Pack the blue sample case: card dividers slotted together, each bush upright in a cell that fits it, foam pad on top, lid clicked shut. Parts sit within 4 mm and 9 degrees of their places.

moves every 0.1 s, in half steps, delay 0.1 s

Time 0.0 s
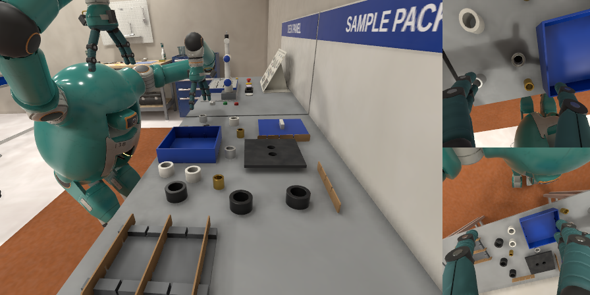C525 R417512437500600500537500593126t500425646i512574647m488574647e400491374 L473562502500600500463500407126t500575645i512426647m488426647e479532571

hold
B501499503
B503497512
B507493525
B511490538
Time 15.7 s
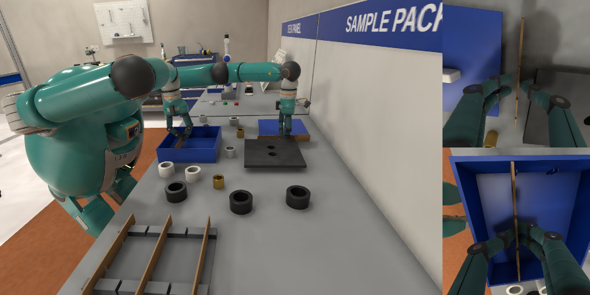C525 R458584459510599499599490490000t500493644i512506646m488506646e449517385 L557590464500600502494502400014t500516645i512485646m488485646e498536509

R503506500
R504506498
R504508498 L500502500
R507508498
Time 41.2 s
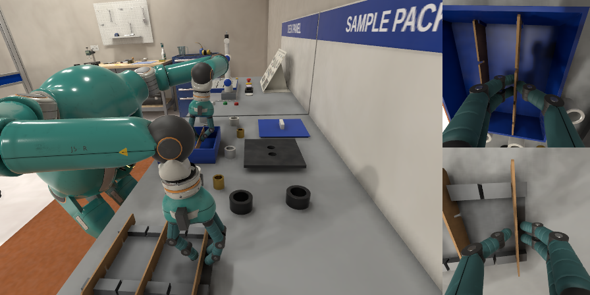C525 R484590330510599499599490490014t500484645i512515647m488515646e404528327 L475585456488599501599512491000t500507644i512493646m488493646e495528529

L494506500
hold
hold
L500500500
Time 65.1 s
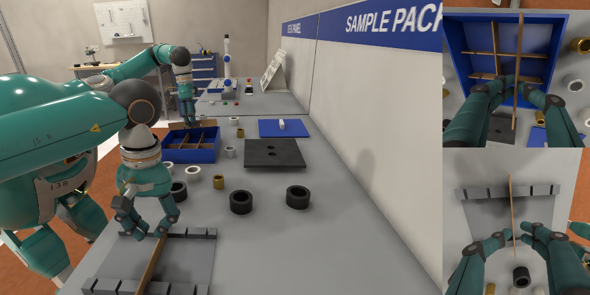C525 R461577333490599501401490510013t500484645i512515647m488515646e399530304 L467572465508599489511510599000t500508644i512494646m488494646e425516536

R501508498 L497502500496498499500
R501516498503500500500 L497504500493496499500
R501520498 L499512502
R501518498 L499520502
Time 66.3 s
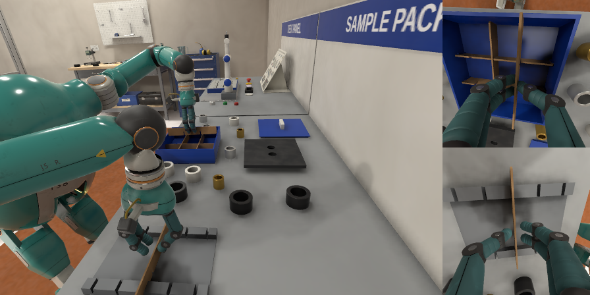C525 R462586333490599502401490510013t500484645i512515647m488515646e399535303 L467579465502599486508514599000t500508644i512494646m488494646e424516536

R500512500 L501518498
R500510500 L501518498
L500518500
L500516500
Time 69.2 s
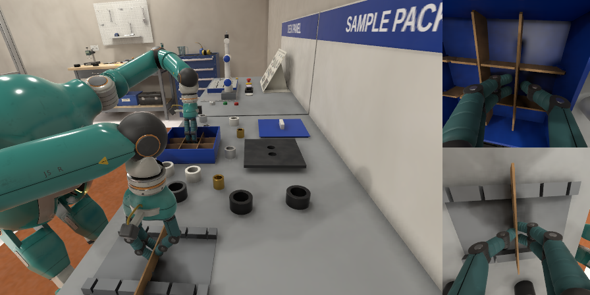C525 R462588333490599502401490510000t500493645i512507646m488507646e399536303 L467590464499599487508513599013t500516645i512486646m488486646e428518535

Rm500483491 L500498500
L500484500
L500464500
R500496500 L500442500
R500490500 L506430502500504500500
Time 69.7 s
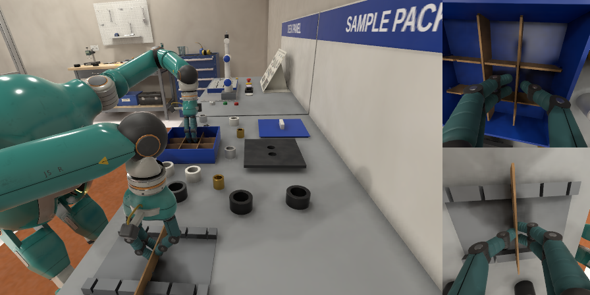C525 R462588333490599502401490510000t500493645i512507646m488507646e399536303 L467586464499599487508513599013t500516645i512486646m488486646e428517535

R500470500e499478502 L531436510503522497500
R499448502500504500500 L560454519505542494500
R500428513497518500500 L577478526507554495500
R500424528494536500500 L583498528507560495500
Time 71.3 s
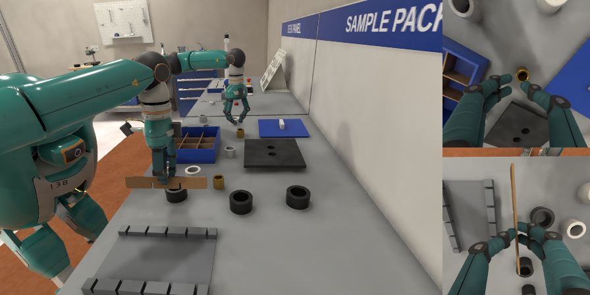C525 R462570369496600497512503599000t500493645i512507646m488507646e410522320 L511577480500600500593500538013t500516645i512485646m488486646e448523519

R500500562497582495500
R502500562497582495500
R502500562498580493500e517484545
R502500562498580493500
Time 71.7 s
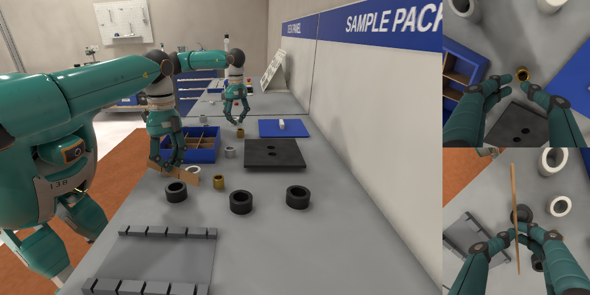C525 R463570384499600495572504570000t500493645i512507646m488507646e415519332 L511577479500600500593500538013t500516645i512485646m488486646e448524519

R501500561498580493500
R501498564499580492500
R501500564499580492500
R500502562499580492500e506482552
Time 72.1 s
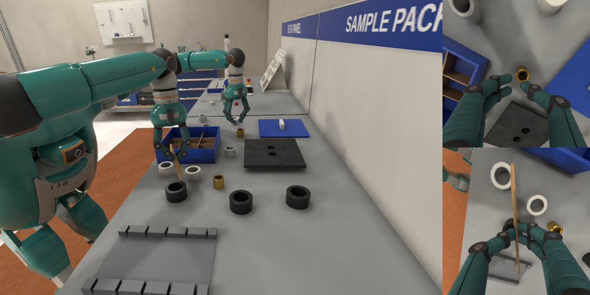C525 R463570398501600494598500517000t500493645i512507646m488507646e418517343 L511577479500600500593500538013t500516645i512485646m488486646e448524519

R500502562501580490500
R501500561501580490500
R501502561501580490500
R501500561501580490500
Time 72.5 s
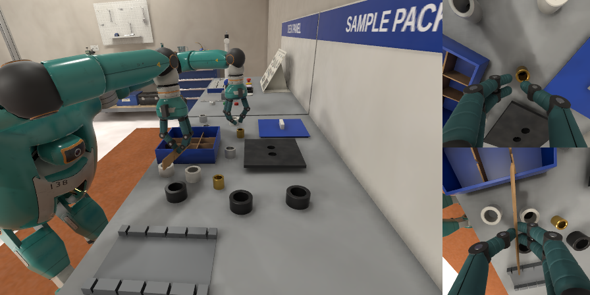C525 R463571409503600493594494466000t500493645i512507646m488507646e419514352 L511577479500600500593500538013t500516645i512485646m488486646e448523519

R500500562503580490500
R500500562503580490500e496490564
R501498564503580490500e492490569
R501498564505578488500t500524486m500482490e492494569
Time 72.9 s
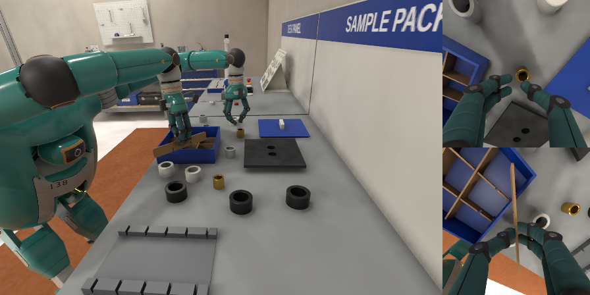C525 R464571424506599491552489415000t500493645i512507646m488507646e418513370 L511577479500600500593500538013t500516645i512485646m488486646e448524519

R501500561505574488500
R500502552503568490500
R501502540502552491500
R501500524502532494500
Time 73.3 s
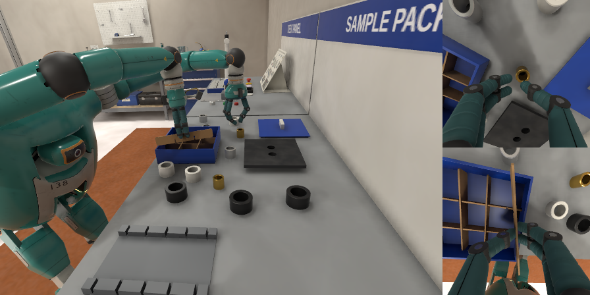C525 R464571437508599490501490401000t500493645i512507646m488507646e416513382 L511577479500600500593500538013t500516645i512485646m488486646e448524519

R501498511501516498500
R500498503
hold
hold
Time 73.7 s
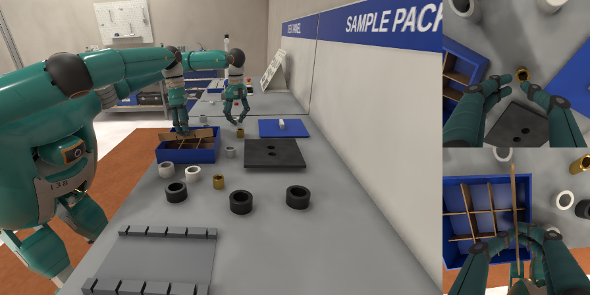C525 R464570439508599489490490401000t500493645i512507646m488507646e416514384 L511577479500600500593500538013t500516645i512485646m488486646e448524519

hold
R502514501496502499500 L500506500t500499500
R502524504494502498500 L500512500t500494498i500504499m500504499
R500524506 L500518500t500498499i500501500m500501500
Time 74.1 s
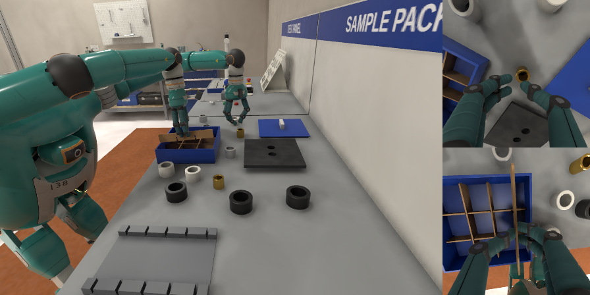C525 R464573439509599487490488401000t500493645i512507646m488507646e416515386 L511578479500600500593500538011t500514645i512486646m488486646e448524519

R500516503 L500520500t500493498i500505499m500505499
R496512499 L500520500t500500501i500501500m500500501
R493508499499500502500 L500516500t500496499i500504499m500503499
R497508500501500508500 L500514500t500504502i500498501m500498501
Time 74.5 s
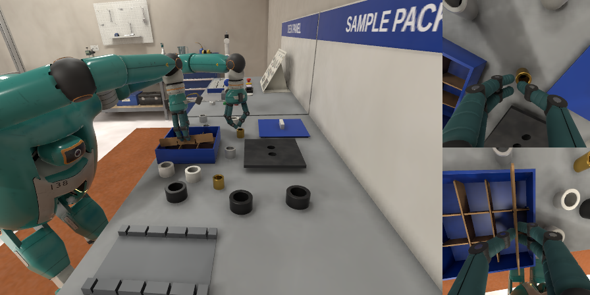C525 R463576439509599486489487401000t500493645i512507646m488507646e416516386 L511582479500600500593500538004t500510644i512489646m488489646e448525520

R502514501501500514500 L500514500
R503518500501500514500 L500514500
R501518498501500508500 L500512500t500502500
R500518500 L500512500
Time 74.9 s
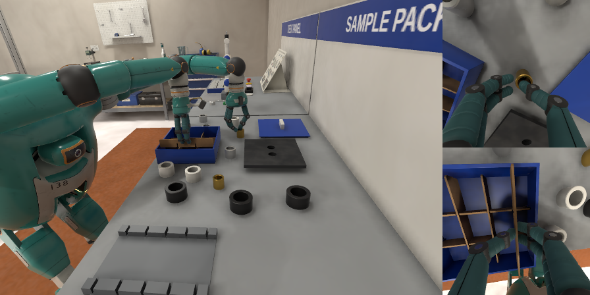C525 R464579439501599487490487401000t500493645i512507646m488507646e416520389 L511585479500600500593500538009t500513646i512488646m488487646e448526520

R500518500 L500512500
R499518502 L499510502
R500516500500500500500 L499506502
R500516500
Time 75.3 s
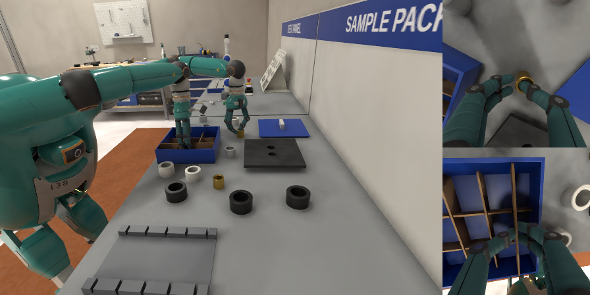C525 R464582439500599487490487401000t500493645i512507646m488507645e416523389 L511587479500600500593500538010t500514645i512487646m488487647e448527520

R500514500 L500502500
R500512500
R500512500
Lt500501501
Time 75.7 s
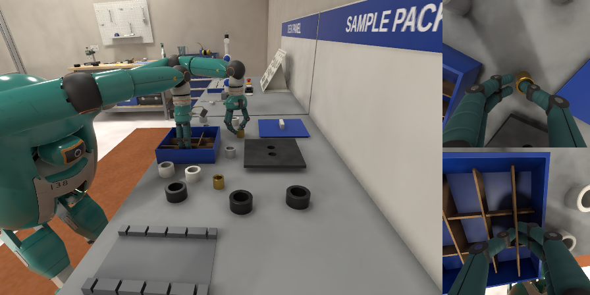C525 R464586439500599487490487401000t500493645i512507646m488507645e417525389 L511587479500600500593500538010t500514645i512487646m488487647e448527520

hold
hold
hold
R500506500
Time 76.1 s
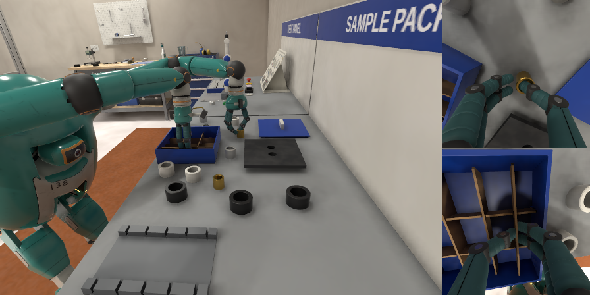C525 R464586439500599487490487401000t500493645i512507646m488507645e417525389 L511587480500600500593500538010t500514646i512487646m488487646e448527520

R500512500e499498502
R500514500
R500510500500500497500
hold
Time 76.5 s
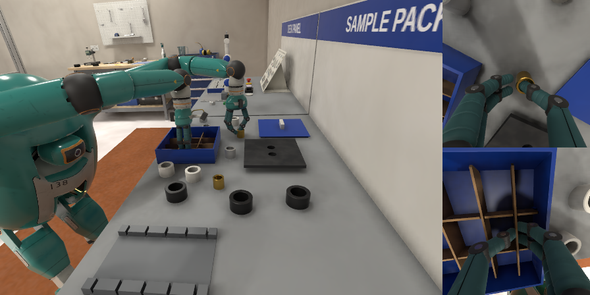C525 R464588439500599487490487401000t500493645i512507646m488507645e417525389 L511587480500600500593500538010t500514646i512487646m488487647e448526520

R501500498500500500500
hold
hold
Rt500518490i500485493m500486493 Lt500495500i500504500m500504500
Rt500506497i500495498m500495498 Lt500494500i500505500m500505500
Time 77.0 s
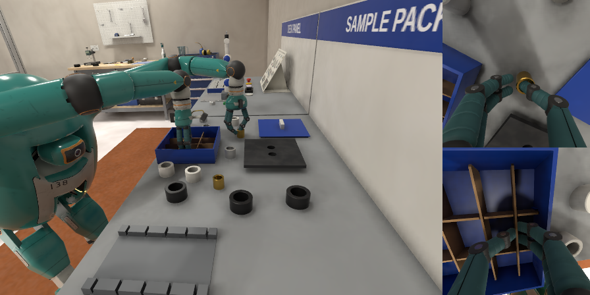C525 R464588439501599487490487401000t500493645i512507646m488507645e417525389 L511588480500600500593500538010t500514646i512487646m488487647e448526520

Rt500499500i500501500m500501500 Lt500499499i500505500m500505500
Rt500498500i500502500m500502500 Li500505500m500505500
Rt500497500i500503500m500503500 Lt500498499i500501500m500501500
Rt500497500i500504500m500504500 Lt500488496i500506497m500506497
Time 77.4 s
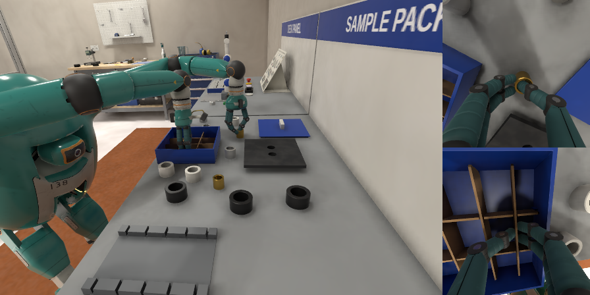C525 R464588439501599487490487401002t500490645i512509647m488509646e417525389 L511587480500600500593500538002t500512645i512493647m488493647e448526520

Rt500494500i500505500m500507500 Lt500479490i500513493m500513493
Ri500506500m500509501 Lt500475486i500518490m500518490
Ri500506500m500509501 Li500518490m500518490
Ri500505501m500508502 Li500519490m500518490
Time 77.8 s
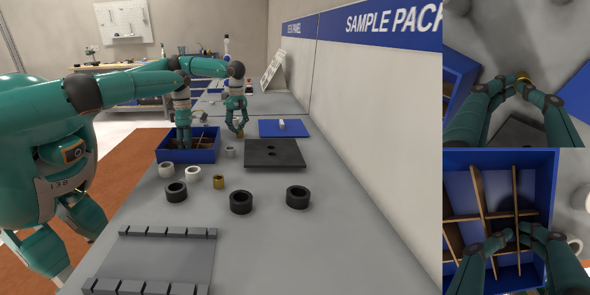C525 R464588440501599487490487401012t500485645i512513646m488513645e417525389 L511588480500600500593500538000t500506644i512494646m488494646e448526520

Rm500507502
hold
R500496497
R500476497i500501500m500505501
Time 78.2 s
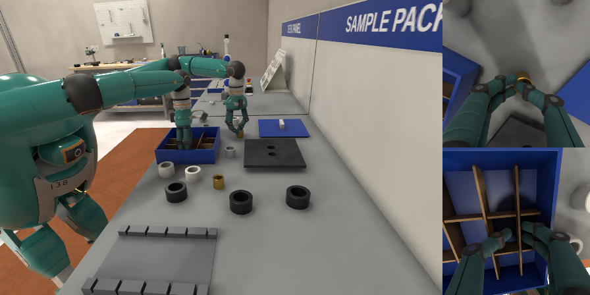C525 R464588440501599487490487401016t500484645i512517647m488517647e417525389 L511588480500600500593500538000t500506644i512494646m488494646e448526520

R500452494i500499500
R497428482502496501500 L498494499
R490420463502492501500i500498500m500498500 L498490499
R487438429502486501500m500495499 L501470498
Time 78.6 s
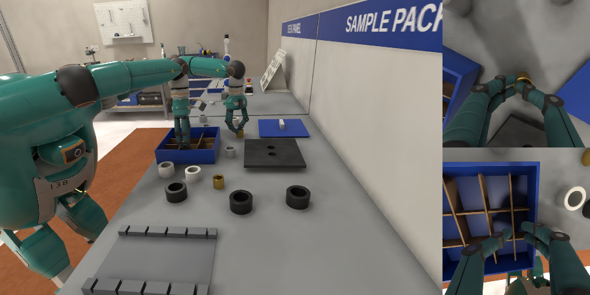C525 R463574435501599488493488401017t500484645i512516647m488520647e417517383 L511587479500600500593500538000t500506644i512494646m488494646e448526520

R483470399503480503500e512458374 L498448496502502501500
R481492382503478505500 L484426479502508501500
R481502380502478504500m500498500 L468420457500514500500
R480504384503476503500 L449440433500524500500e498474493
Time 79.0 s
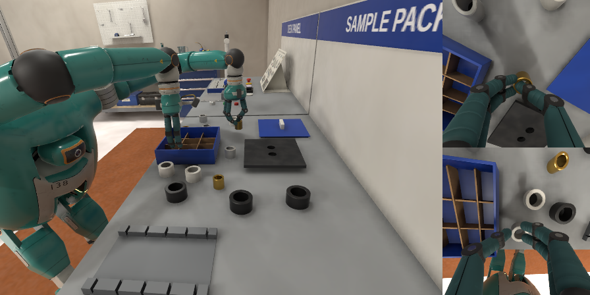C525 R460571415501599489507489401015t500484645i512515647m488516646e418511362 L509575476500600500594500534000t500506644i512494646m488494646e448524519

R479504385502476504500 L432470414500530500500
R479504383502478504500e471500389 L424490404500534500500
R480504381502478504500e462500393 L423498402502534501500
R479504383502478504500e455508395 L425498403502534501500
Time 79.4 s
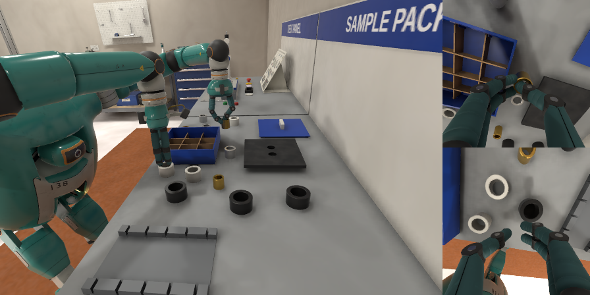C525 R455572387501600492526492404014t500484645i512515647m488515647e412511330 L492569455500600501600500509000t500506644i512494646m488494646e450520516

R479502383503476503500e451508403 L423498402499534502500
R479506383503476503500e442510407 L422502403499534502500
R479502383503476503500 L422500403499534502500
R480502384502478501500 L425498403499534502500
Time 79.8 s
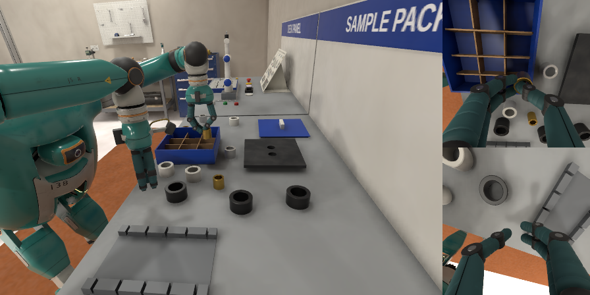C525 R451572364501600494541495409014t500484645i512515647m488515647e403512314 L477569437500600501599500487000t500506644i512494646m488494646e454520509

R483504384502478501500 L425498403499534502500
R483506384503476503500 L425498403499534502500
R480506384503476503500e430506446 L424500404499534502500
R477504384502478501500 L424500404500534500500
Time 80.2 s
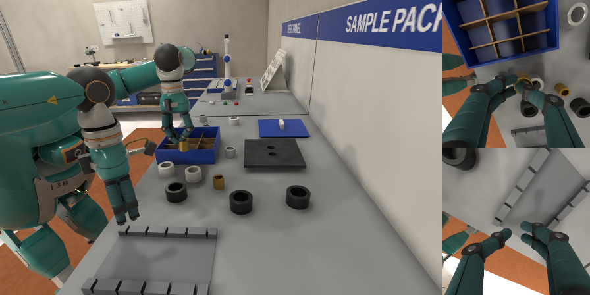C525 R446573336500600497558497419014t500484645i512515647m488515647e384516295 L459569413500600501591500459000t500506644i512494646m488494646e463521487

R477504384502478501500 L424500404500534500500
R479504383502476501500 L423500402499534502500e509496387
R482502385502476501500 L425500403499534502500e498492388
R481502392502478501500 L427500410499532502500
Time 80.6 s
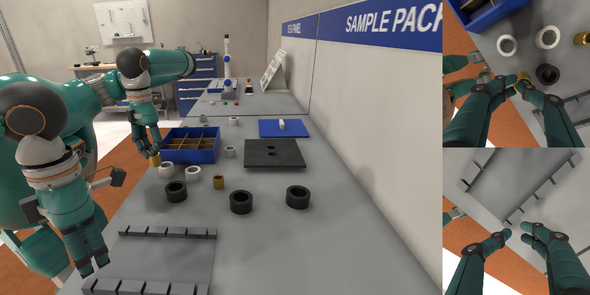C525 R442574314500600499569499428014t500484645i512515647m488515647e373518289 L444569395500600501580501439000t500506644i512494646m488494646e465520469

R480504402501480498500 L435500419500530500500
R487504426501486498500 L452502439500522500500
R492500454500490500500 L471500460499514502500
R497498479 L487500481
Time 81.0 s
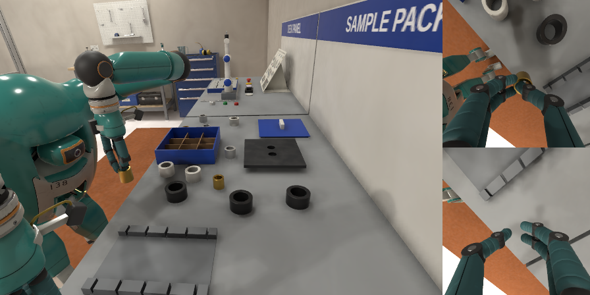C525 R438575295500600501578500437014t500484645i512515647m488515647e364520285 L432569379500600502566501425000t500506644i512494646m488494646e462519448

R500500494
L500498500498500499500
hold
B500500501
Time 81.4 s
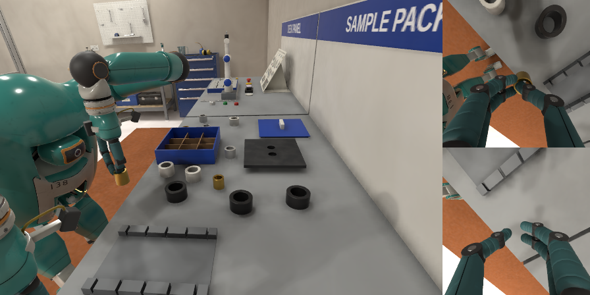C525 R438575294500600500579500439014t500484645i512515647m488515647e364520285 L431569378500600501565501424000t500506644i512494646m488494646e462519445

B502501507
B505502520
B509503534
B512505547
